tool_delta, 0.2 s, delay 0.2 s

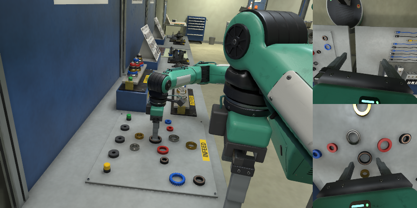R 31 488 842, 1 100 0, -8 0 -100, 69. L 132 244 291, 0 100 1, -24 1 -97, 110. Camera 537, 3 40 92, 100 -7 0

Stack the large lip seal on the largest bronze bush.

R500503518500500500500 L500499500
